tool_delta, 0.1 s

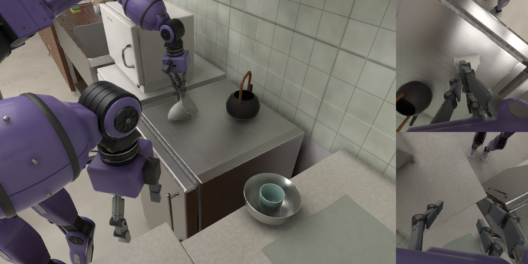R -126 477 334, 0 100 0, 21 0 98, 88. L -67 587 980, 9 100 -1, -98 9 19, 5. Camera 728, 0 63 78, 100 0 0

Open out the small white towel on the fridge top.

R500500501 L521478460515501502501
